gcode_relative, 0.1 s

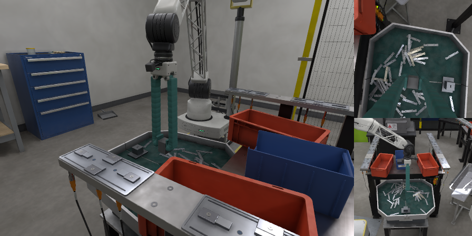R 771 259 139, 0 1 -100, 0 -100 -1, 39. Camera 1304 721 510, -75 -56 -36, -61 80 1

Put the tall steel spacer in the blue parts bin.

G91 G1 X-0.1 Y0.0 Z0.7 A0.0 B0.0 C0.0 S26.2
